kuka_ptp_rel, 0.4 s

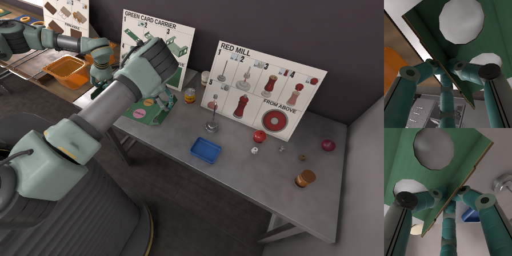R joints 101 13 -127 81 -115 98 -57, 553 -182 64, 1 -43 -90, 2 -90 43, 0, tips 0 -8 145, 5 5 146, -4 5 145. L joints 88 21 -103 83 -141 120 -67, 547 187 57, -1 40 -92, 1 -92 -40, 0, tips 0 7 145, 4 -5 144, -6 -5 144. Torso joints 329. Base. Camera 91 -525 682, 53 26 -81, 43 -90 0

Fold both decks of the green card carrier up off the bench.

R: PTP_REL {A1 0.04, A2 0.04, A3 -0.02, A4 0.10, A5 0.01, A6 -0.05, A7 0.07}
R: GRIP(35.9)
L: PTP_REL {A1 0.02, A2 0.00, A3 -0.01, A4 0.07, A5 -0.01, A6 0.03, A7 0.05}
L: GRIP(30.7)
